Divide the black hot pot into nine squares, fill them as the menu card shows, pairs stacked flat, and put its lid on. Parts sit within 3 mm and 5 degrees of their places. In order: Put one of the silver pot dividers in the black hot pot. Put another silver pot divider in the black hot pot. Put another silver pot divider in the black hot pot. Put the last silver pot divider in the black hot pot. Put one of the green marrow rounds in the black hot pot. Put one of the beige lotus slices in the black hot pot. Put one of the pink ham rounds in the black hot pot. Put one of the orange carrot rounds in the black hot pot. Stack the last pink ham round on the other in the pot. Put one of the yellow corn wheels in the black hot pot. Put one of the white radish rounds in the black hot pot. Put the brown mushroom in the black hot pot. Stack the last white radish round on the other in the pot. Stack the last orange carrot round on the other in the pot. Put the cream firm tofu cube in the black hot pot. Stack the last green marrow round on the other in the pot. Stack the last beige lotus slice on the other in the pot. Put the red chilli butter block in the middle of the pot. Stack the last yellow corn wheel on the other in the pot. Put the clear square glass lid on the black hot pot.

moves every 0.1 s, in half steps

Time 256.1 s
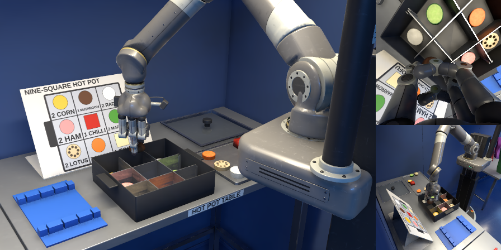C523 R463649568499600502485502401048t500445687i530474618m500516690r470475619e533512546

R498534497499500498500
R497550499
R498558501
R501562502
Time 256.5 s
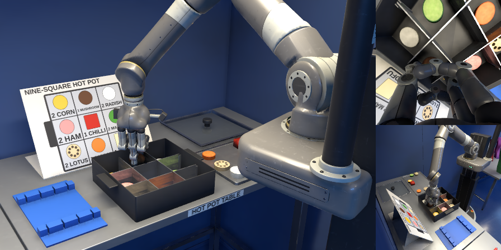C523 R463660568501600501485501401048t500445687i530474618m500516690r470475619e529519548

R502560499
R501546497
R499530498e494522510
R500520500
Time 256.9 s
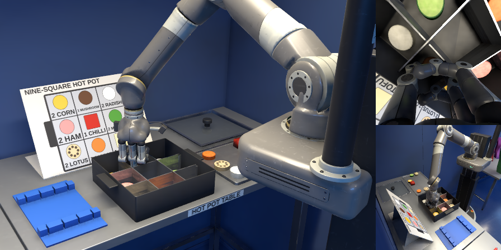C523 R463669568501600501485501401048t500445687i530474618m500516690r470475619e526526551

R501518502
hold
R499504498
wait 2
Rt500497499m500499500r500501500
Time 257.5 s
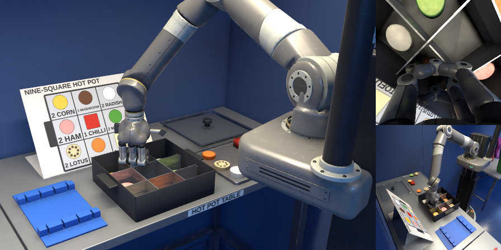C523 R463671568500600502485502401048t500445687i530474618m500516690r470474618e526527551

Rm500499500
Rm500499500
Rt500497499m500501500r500500501
Rt500496499m500501500
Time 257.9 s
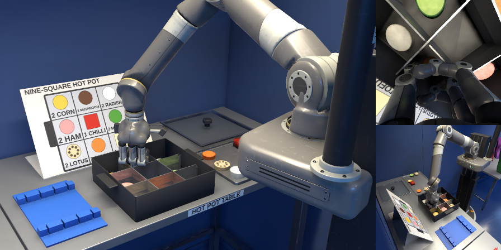C523 R463671568500600502485502401050t500442686i530474618m500515690r470475617e526527551

Rt500495499m500501500
Rt500495499
hold
Rt500496499r500500501
Rt500496499
Rt500496499
hold
Rt500498499
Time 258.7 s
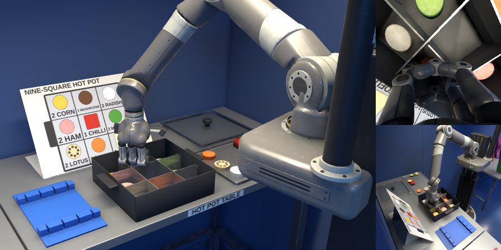C523 R463671568500600501485501401050t500439685i530473618m500512690r470474617e525527551

R502494499r500500501
R502480499
R500456500t500497500
R500436500t500497500
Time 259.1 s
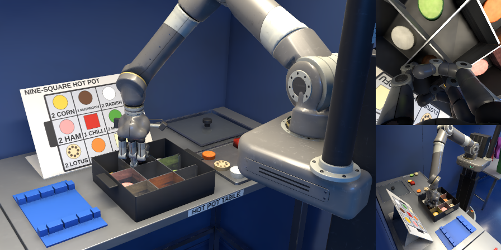C523 R463664568500600502485502401051t500437685i530474618m500512690r470474618e527524550

R500416500
R504406500t500498499
R533424502t500497499
R566454504497502499500
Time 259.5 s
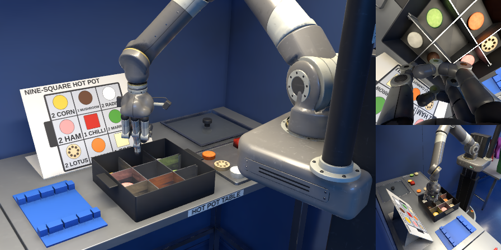C523 R467647568500600502485502401054t500435684i530474618m500512690r470474618e534511546

R591482506497504499500t500497499
R599498504t500497499
R602502502t500497499
R603502504500502500500t500497499
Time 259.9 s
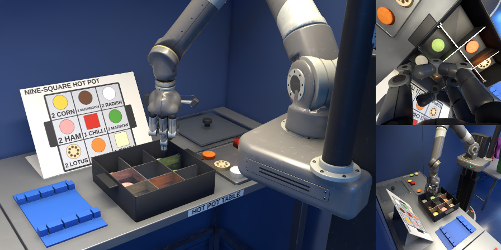C523 R489646569500600502483502401057t500431683i530474618m500512690r470474618e547503545

R604502506t500497499
R604502506497502499500t500497499
R602502507497502499500t500497499
R601504505499502498500t500497499
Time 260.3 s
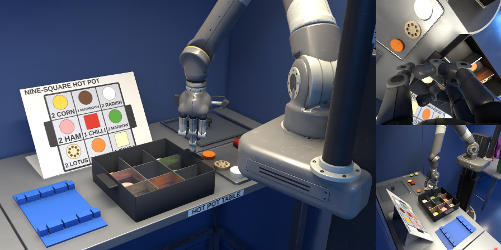C523 R512647570499600501482501402061t500428682i530474618m500512690r470474618e561497543

R601506505499502498500t500497499
R600508506499502498500t500497499
R592526505t500497499
R576546505500504500500t500497499
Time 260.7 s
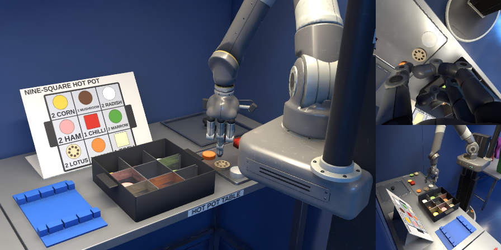C523 R533651571500600501480500402064t500425681i530474618m500512690r470474618e571495542

R546552504t500497499
R519542501t500497499
R504522500t500497499
R500506500t500497499
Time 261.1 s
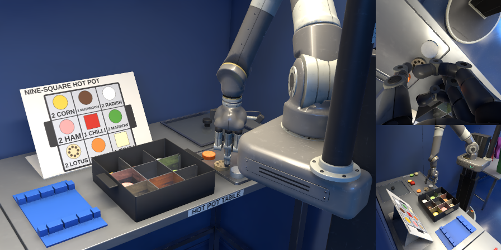C523 R537659571500600500479500402067t500422680i530474618m500512690r470474618e571499547

Rt500497499
Rt500497499
Rt500497499
Rt500497499
Rt500497499
Rt500497499
Rt500497499
Rt500497499
Rt500497499
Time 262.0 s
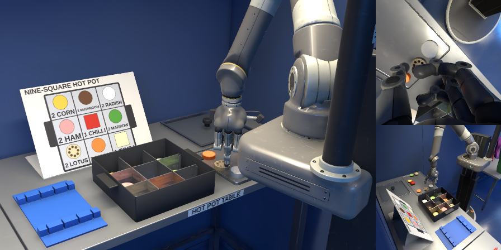C523 R537659571500600501479501402073t500416678i530474618m500512690r470474618e570499547

Rt500497499
Rt500497499
Rt500497499
Rt500499500
Rt500499499
Rt500502501
hold
Rt500502501
Rt500502501
Rt500502501
Rt500502501
Rt500502501
Rt500502501
Rt500502501
Rt500502501
Rt500503501
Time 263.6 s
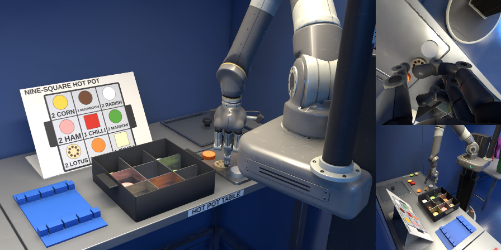C523 R537659571500600501479501402071t500418679i530474618m500512690r470474618e570499547

Rt500504501
R511508499
R523518496t500503501
R531530494498500501500t500503501
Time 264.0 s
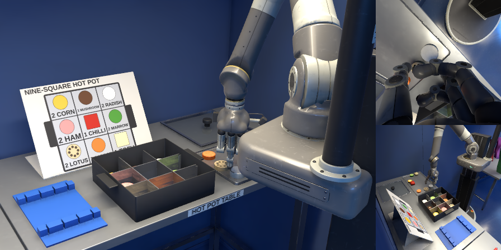C523 R540661571500600500479500402068t500421680i530474618m500512690r470474618e570500548

R534538495t500503501
R528536496t500503501
R516528496t500503501
R508522498t500503501
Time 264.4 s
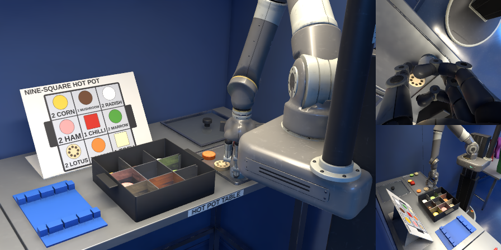C523 R546669570499600500479500402065t500424681i530474618m500512690r470474618e570505552

R503520498t500503501
R503514501t500503501
Rt500503501
Rt500503501
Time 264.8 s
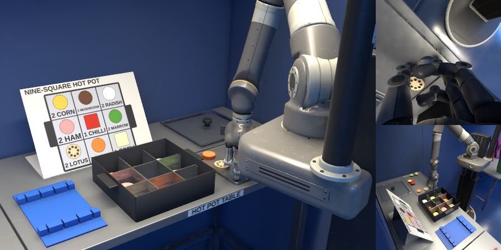C523 R546671570499600500479500402062t500427682i530474618m500512690r470474618e567507553

Rt500503501
Rt500504501
Rt500504501
R497498499t500504501
Rt500504501
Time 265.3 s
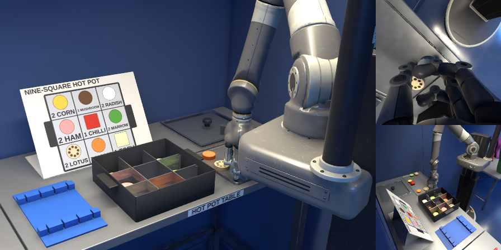C523 R546671570499600500479500402057t500432684i530474618m500512690r470474618e567507553

Rt500504501
Rt500504501
Rt500504501
Rt500504501
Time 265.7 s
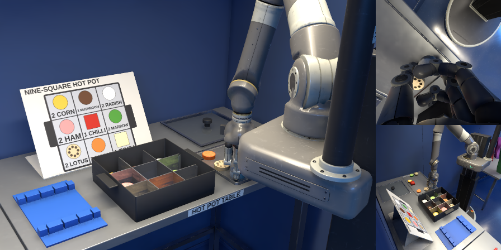C523 R546671570499600500479500402054t500435684i530474618m500512690r470474618e567507553

Rt500504501
Rt500504501
Rt500504501
Rt500504501
hold
Rm500502500
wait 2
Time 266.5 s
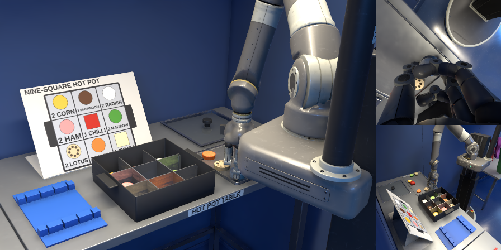C523 R546671570499600500479500402050t500439686i530474618m500513690r470474618e567506553

R500490500
R501478502
R502464499
R501456497
